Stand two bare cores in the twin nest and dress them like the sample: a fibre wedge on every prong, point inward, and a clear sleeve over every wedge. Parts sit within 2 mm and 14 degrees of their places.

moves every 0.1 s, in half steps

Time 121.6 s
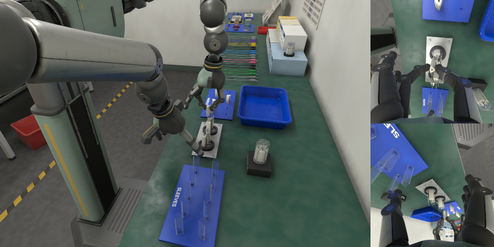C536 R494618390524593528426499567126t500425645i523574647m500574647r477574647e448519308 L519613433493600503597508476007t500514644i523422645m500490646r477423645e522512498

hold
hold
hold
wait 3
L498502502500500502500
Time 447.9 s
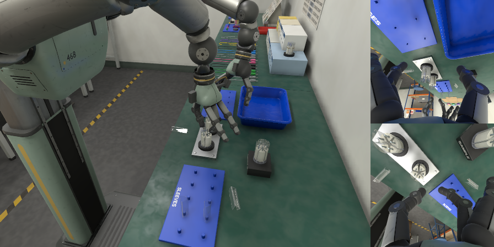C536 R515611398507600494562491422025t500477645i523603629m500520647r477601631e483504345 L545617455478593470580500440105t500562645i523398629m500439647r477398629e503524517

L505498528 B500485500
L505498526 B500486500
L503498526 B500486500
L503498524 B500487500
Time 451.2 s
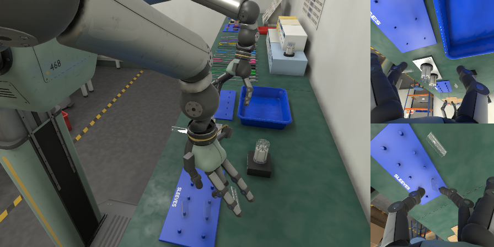C536 R510616342509599493574489434030t500476646i523603629m500523647r477601631e468503298 L545617455478593470580500440105t500562645i523398629m500439647r477398629e497524506

R499508478
R500504486
hold
hold
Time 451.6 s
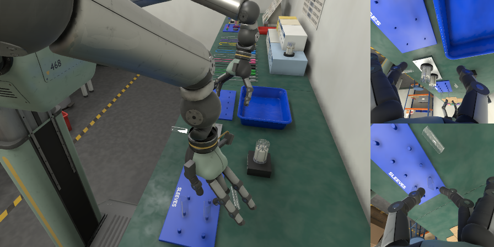C536 R511618339509599494574489434030t500476646i523603629m500523647r477601631e467504296 L545617455478593470580500440105t500562645i523398629m500439647r477398629e497524506

hold
hold
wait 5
R498508498
R498518498500498500500
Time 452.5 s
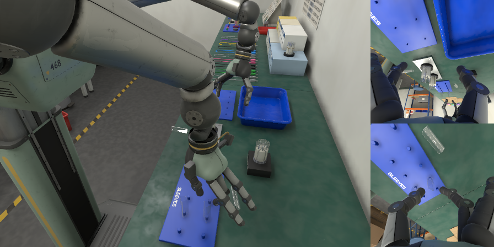C536 R511619339509599493575489434030t500476646i523603629m500523647r477601631e467505296 L545617455478593470580500440105t500562645i523398629m500439647r477398629e497524506

R498522496
R498520496500498500500
R498518496
R498514498
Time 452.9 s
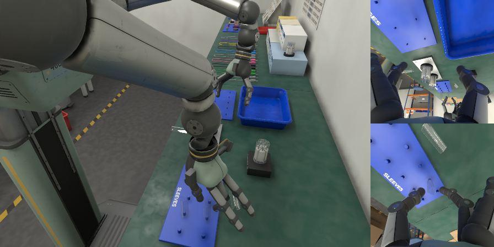C536 R511623338508599493575489435030t500476646i523603629m500523647r477601631e468508296 L545617455478593470580500440105t500562645i523398629m500439647r477398629e497524506

R498512498
R496510498
R496506498
hold
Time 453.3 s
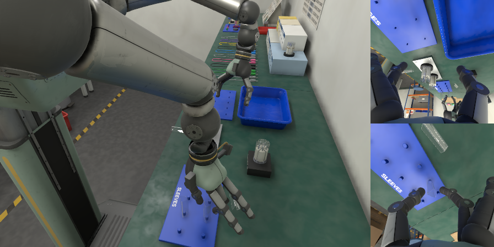C536 R511625338509599494575489435030t500476646i523603629m500523647r477601631e469509296 L545617455478593470580500440105t500562645i523398629m500439647r477398629e497524506

hold
R498498498
hold
hold
hold
R498498500
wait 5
Rt500505500m500496500r500502498
Rt500507500m500494500
hold
Rt500507499m500494499
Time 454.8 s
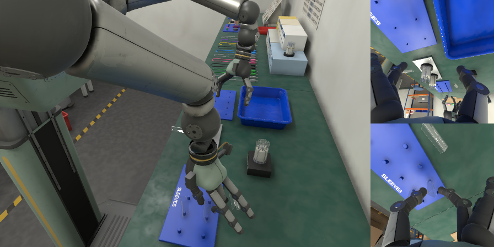C536 R511625338509599494575489435020t500481646i523603629m500519647r477600631e469509297 L545617455478593470580500440105t500562645i523398629m500439647r477398629e497524506

Rt500507499m500494499
Rm500494500
Rt500502499i500499501m500496499r500502498
Ri500497503r500500499
